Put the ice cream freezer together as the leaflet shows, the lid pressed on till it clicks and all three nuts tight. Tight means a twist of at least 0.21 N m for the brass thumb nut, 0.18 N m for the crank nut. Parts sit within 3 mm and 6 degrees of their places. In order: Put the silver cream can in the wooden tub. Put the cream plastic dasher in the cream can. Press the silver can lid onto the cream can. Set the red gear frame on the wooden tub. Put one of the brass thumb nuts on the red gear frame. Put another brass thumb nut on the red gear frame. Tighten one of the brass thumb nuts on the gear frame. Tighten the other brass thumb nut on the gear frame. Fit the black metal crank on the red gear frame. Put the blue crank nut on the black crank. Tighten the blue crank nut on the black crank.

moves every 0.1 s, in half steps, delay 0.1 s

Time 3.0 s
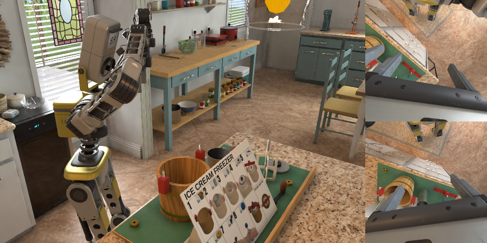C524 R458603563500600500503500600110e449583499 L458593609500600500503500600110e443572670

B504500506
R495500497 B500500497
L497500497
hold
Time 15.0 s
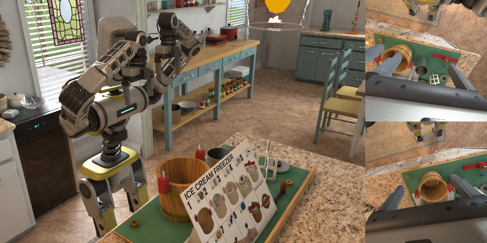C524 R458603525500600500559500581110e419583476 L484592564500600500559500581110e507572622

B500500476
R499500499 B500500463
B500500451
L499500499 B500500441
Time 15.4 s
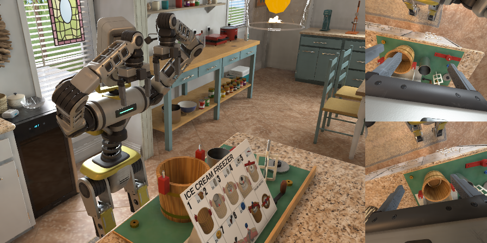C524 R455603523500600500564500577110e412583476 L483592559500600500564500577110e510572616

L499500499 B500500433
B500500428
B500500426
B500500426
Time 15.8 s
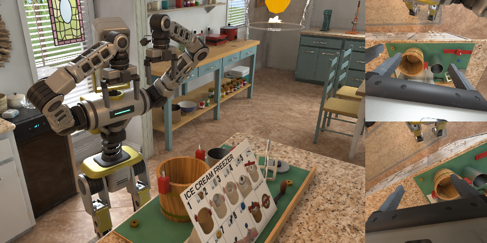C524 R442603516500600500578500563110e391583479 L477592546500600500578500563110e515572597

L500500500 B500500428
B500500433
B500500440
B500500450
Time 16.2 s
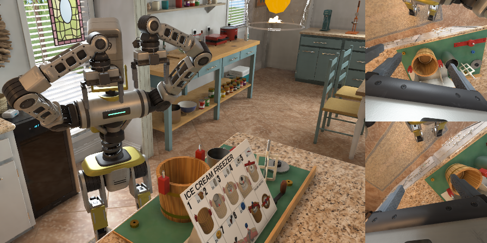C524 R428603512500600500590500544110e369583487 L468592534500600500590500545110e516572575

B500500461
L501500501 B500500474
B500500487
hold
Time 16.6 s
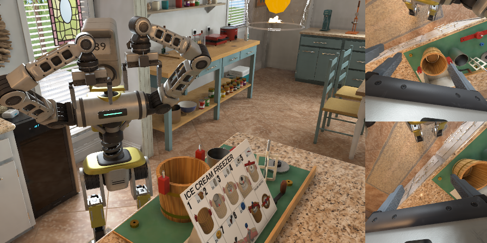C524 R419603511500600500594500533110e358583493 L462592528500600500594500533110e514572563

hold
hold
L500500500
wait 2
L506504498500492500500
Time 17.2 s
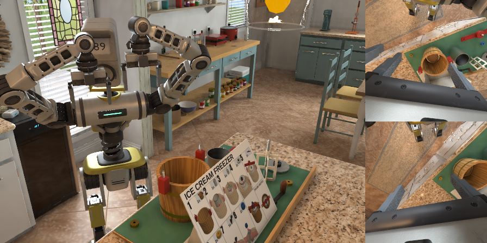C524 R419603511500600500595500532110e358583494 L462592528500600500595500533110e515572563

L513508494500484500500
L520512490500474500500
L525514486500466500500
L529518485500464500500
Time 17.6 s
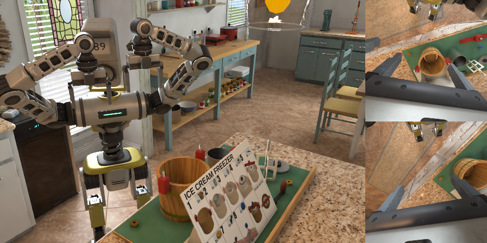C524 R419603511500600500595500532110e358583494 L464594527500600500590500543110e516573563

L529520485500464500500e516506515
L529518485500464500500
L528516486500464500500
L526518485500464500500
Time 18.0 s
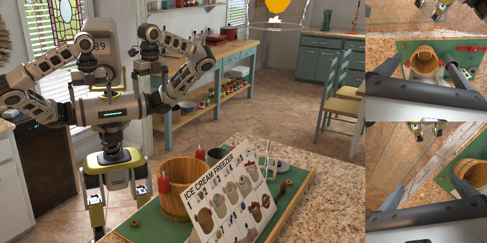C524 R419603511500600500595500532110e358583494 L471598523500600500575500566110e519575566

L528518483500464500500
L529516485500464500500
L528516486500464500500e508504512
L526516485500464500500
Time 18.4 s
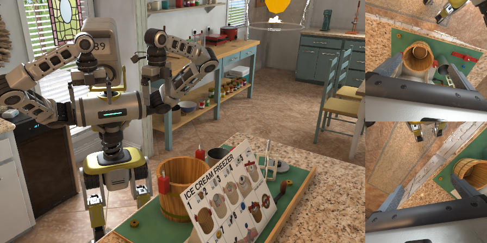C524 R419603511500600500595500532110e358583494 L477602520500600500554500584110e522577567

L526516485500464500500
L526518485500464500500
L528520483500464500500
L529518485500464500500e507502507
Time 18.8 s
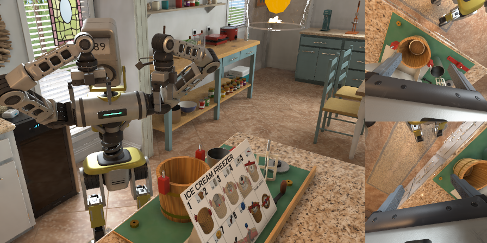C524 R419603511500600500595500532110e358583494 L483606517499600500529500596110e524578569

L528518486500464500500
L526516485499466499500
L528516483499466499500
L529516482500464500500
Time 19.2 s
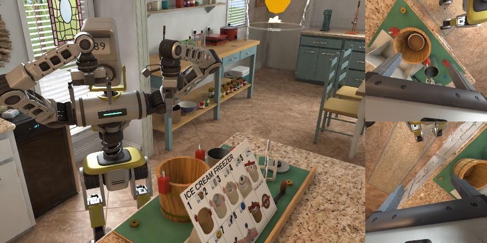C524 R419603511500600500595500532110e358583494 L489610513500600500502500600110e526579570

L529514482500464500500
L528514480500464500500
L527512482500464500500e499498501
L528512480500464500500
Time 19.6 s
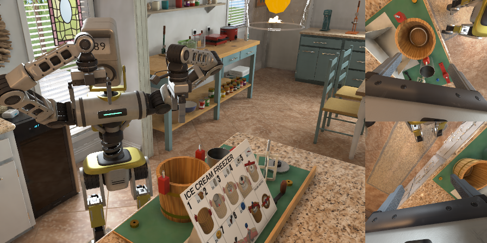C524 R419603511500600500595500532110e358583494 L495613509500600500475500597110e527580570

L528510480500464500500
L530510479499464499500
L528510478499464499500
L528510478497464500500
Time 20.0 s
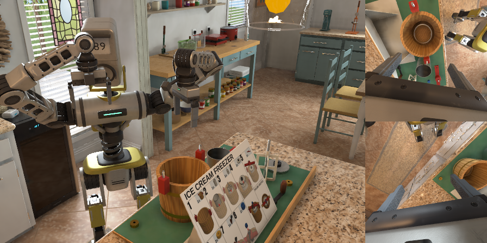C524 R419603511500600500595500532110e358583494 L501615505500600500449500586110e527580569

L530508476497464500500
L530508476497464500500e493498493
L527508476497464500500
L526506475497464500500
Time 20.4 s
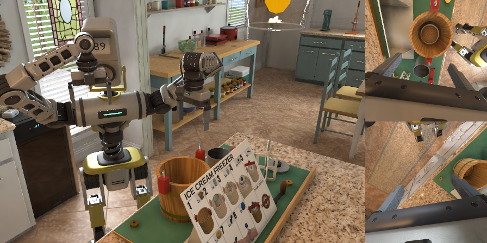C524 R419603511500600500595500532110e358583494 L508617500500600498427501569110e526581568

L528508475499464499500
L530508473499464499500
L530506473497466500500
L529506472497466500500
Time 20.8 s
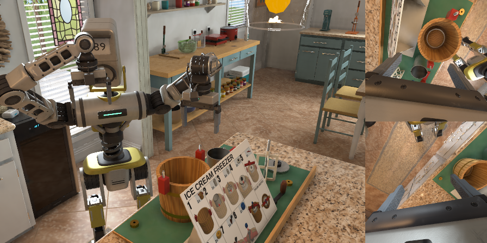C524 R419603511500600500595500532110e358583494 L513619495501600497413502549110e525581565

L529506472497464500500
L529504469497464500500
L529504469497464500500
L529506472499464499500
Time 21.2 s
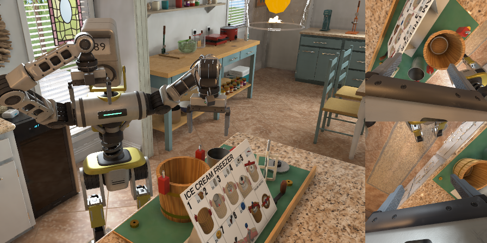C524 R419603511500600500595500532110e358583494 L519620489502600496403503524110e524582560

L530506473499464499500
L529504472497464500500
L527504473497464500500
L527504473497464500500
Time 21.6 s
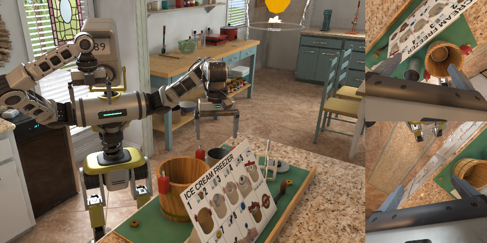C524 R419603511500600500595500532110e358583494 L526621482503600495400503493110e521583554

L529504472497464500500
L529504472497464500500e491520465
L529504472499464499500
L529504472499464499500
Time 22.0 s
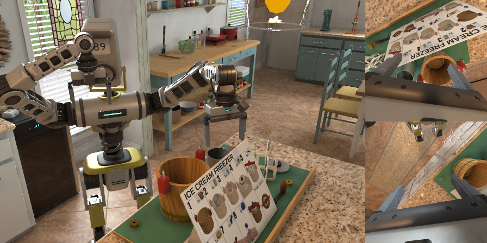C524 R419603511500600500595500532110e358583494 L533622476504600494406502466110e519586547

L529504472499466499500
L527504476497470500500
L524502479497474500500
L519500486499480499500
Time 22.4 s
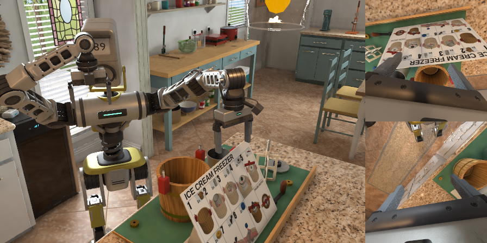C524 R419603511500600500595500532110e358583494 L539623470506600495418502443110e513591537

L510502491499488499500
L504502496499494499500
hold
hold
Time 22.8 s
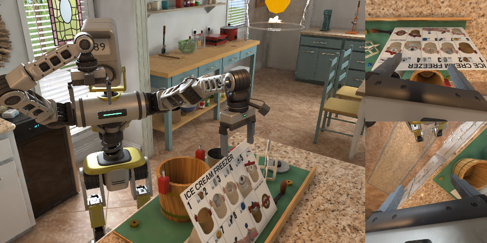C524 R419603511500600500595500532110e358583494 L541623468507600494424502435110e509596531

hold
L498500510501494501500
L494500524501488501500
L492502542500482503500e562464576
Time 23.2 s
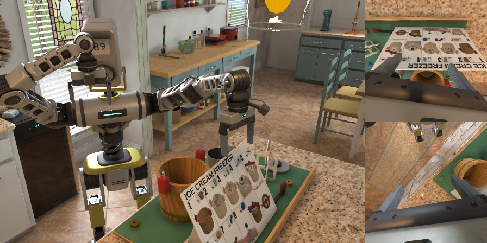C524 R419603511500600500595500532110e358583494 L541623468507600495425502433110e510595533

L489504557500476503500
L489504566501470504500
L486504569502470506500
L487504567502470506500
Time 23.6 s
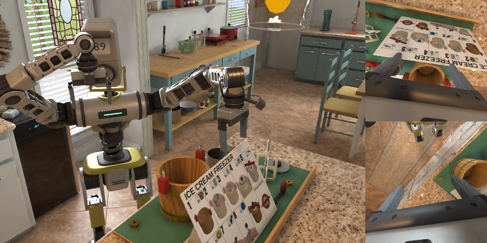C524 R419603511500600500595500532110e358583494 L539624480506600496438501421110e523588550

L490506567501470504500
L492506569501470504500
L490506570504468504500
L490510570504468504500e530518559
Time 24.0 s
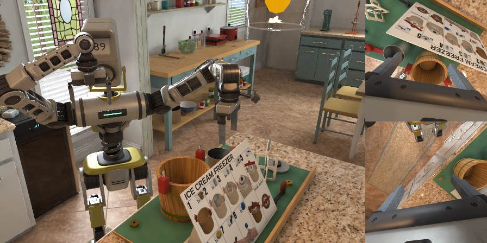C524 R419603511500600500595500532110e358583494 L537625495503600497458499409110e530586566

L492514566502470506500
L495520563501472504500e532532557
L496524565501472501500
L499526565501472501500e531550553
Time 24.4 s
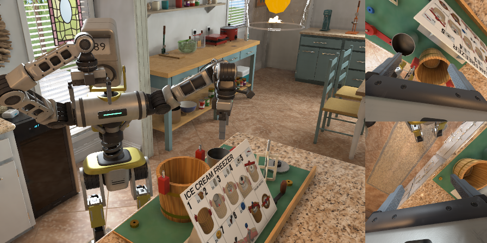C524 R419603511500600500595500532110e358583494 L535628509501600499480499402110e537591580

L503530564501472501500
L507532556501474501500
L504530544501478501500e515546535
L502524533503484500500
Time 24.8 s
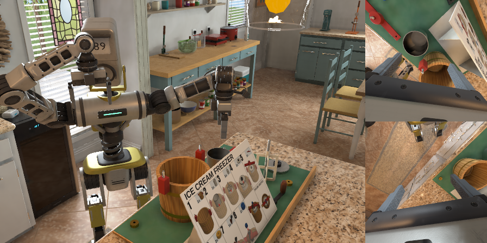C524 R419603511500600500595500532110e358583494 L536634523500600499501499400110e543602591

L503516521501490499500
L503508513500494500500
hold
hold
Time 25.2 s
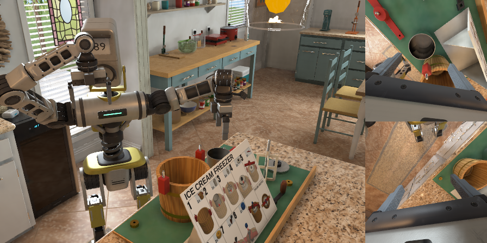C524 R419603511500600500595500532110e358583494 L536638528500600500510500400110e544608596

L499500499
hold
L499508501
L501520504
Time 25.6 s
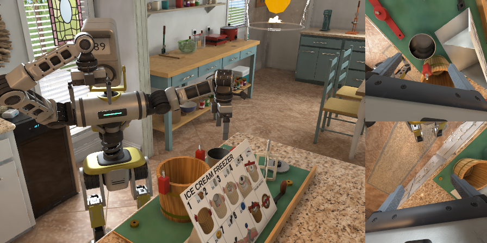C524 R419603511500600500595500532110e358583494 L536638528500600500510500400110e544608596

L501534507
L497544508
L495548510
L497548508
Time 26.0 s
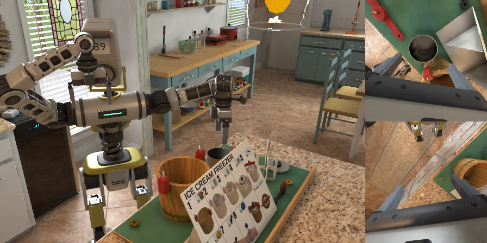C524 R419603511500600500595500532110e358583494 L536645529500600500510500400110e545613598

L498550507
L500552503
L500552503
L500550503
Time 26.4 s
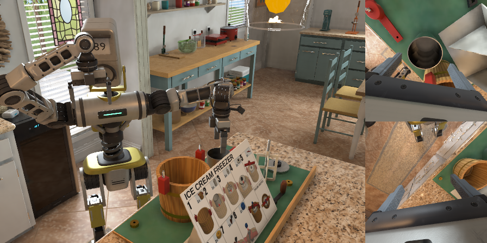C524 R419603511500600500595500532110e358583494 L535654531500600500510500400110e546618600

L500552503
L501552501
L500548500
L500540500
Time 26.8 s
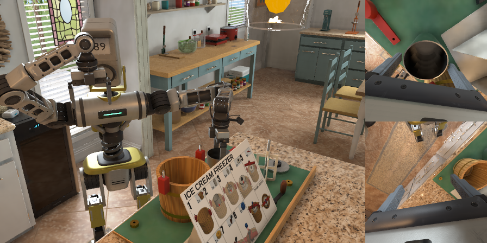C524 R419603511500600500595500532110e358583494 L535666531500600500510500400110e546623602

L500530500
L499522501
L499512501
L500504500
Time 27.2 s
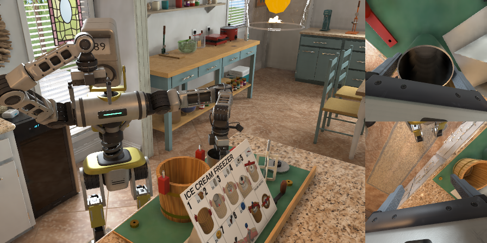C524 R419603511500600500595500532110e358583494 L535674531500600500510500400110e546625603

hold
L500500500500500500460
L500500500500500500460
L500500500500500500490
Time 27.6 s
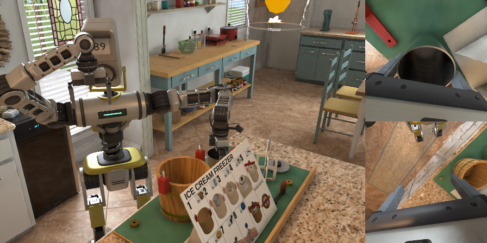C524 R419603511500600500595500532110e358583494 L535675531500600500510500400099e546625603

L500500500500500500490
L500500500500500500490
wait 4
L501484499
L501468499
L500450497
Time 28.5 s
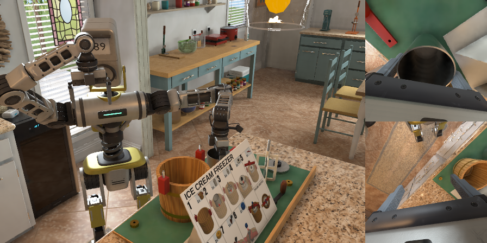C524 R419603511500600500595500532110e358583494 L536674532500600500510500400099e546625603

L499434499
L499430499
L499432499
L497432500
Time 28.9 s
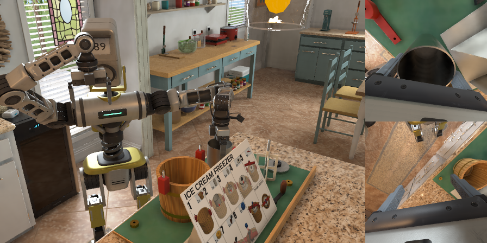C524 R419603511500600500595500532110e358583494 L536662531500600500510500400099e546622601

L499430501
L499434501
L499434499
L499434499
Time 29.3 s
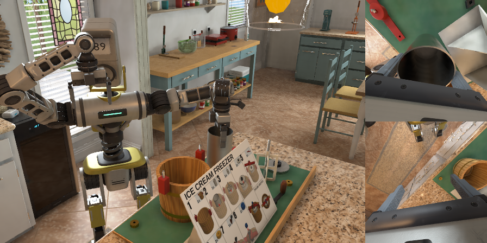C524 R419603511500600500595500532110e358583494 L535647531500600500510500400099e546617599

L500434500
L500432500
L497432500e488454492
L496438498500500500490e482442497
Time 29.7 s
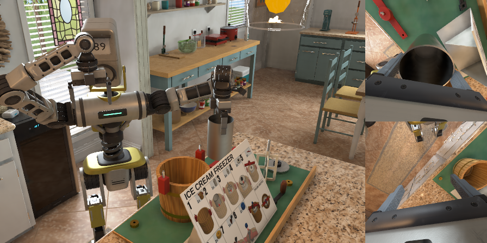C524 R419603511500600500595500532110e358583494 L535633531500600500510500400098e545610595

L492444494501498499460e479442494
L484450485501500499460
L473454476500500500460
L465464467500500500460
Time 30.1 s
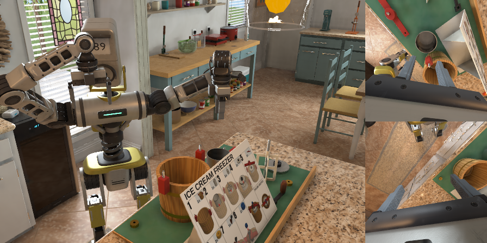C524 R419603511500600500595500532110e358583494 L533620530500600500510500400048e541598593

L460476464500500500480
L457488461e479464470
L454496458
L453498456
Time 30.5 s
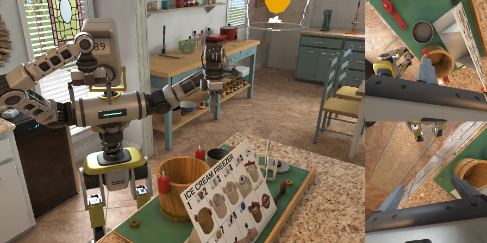C524 R419603511500600500595500532110e358583494 L525614522500600500510500400000e536590586

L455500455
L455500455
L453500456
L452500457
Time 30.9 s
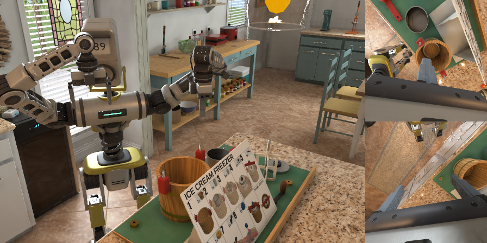C524 R419603511500600500595500532110e358583494 L515614512500600500510500400000e532584577

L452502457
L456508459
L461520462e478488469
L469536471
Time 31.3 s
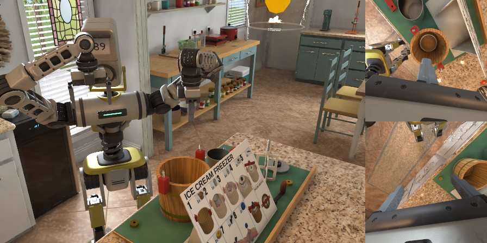C524 R419603511500600500595500532110e358583494 L504615503500600500510500400000e526581568

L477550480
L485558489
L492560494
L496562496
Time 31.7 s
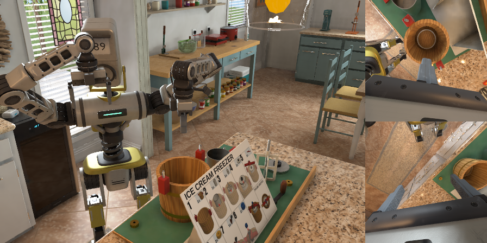C524 R419603511500600500595500532110e358583494 L499625498500600500510500400000e525581564

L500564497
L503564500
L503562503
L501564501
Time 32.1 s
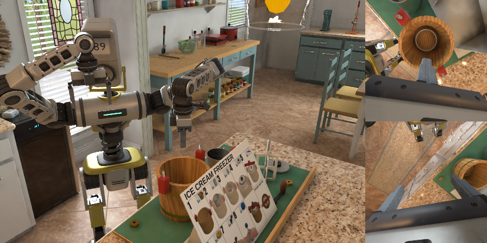C524 R419603511500600500595500532110e358583494 L498639497500600500510500400000e529586563

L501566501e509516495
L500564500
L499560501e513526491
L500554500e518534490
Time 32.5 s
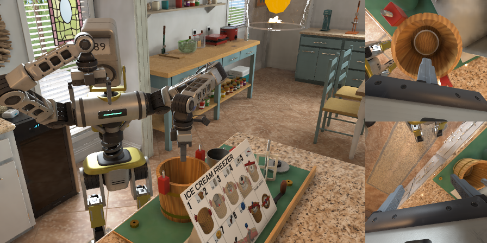C524 R419603511500600500595500532110e358583494 L499653498500600500510500400000e531590562

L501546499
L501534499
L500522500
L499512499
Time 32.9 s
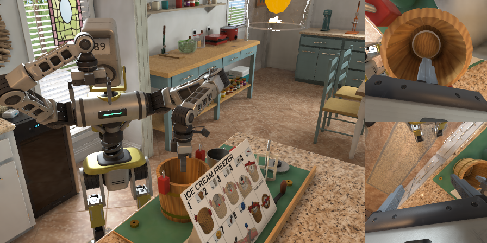C524 R419603511500600500595500532110e358583494 L499663497500600500510500400000e533595560

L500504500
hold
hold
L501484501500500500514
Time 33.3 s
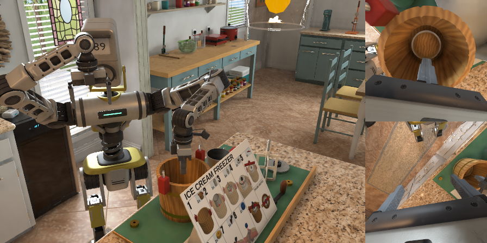C524 R419603511500600500595500532110e358583494 L499665497500600500510500400000e533596559

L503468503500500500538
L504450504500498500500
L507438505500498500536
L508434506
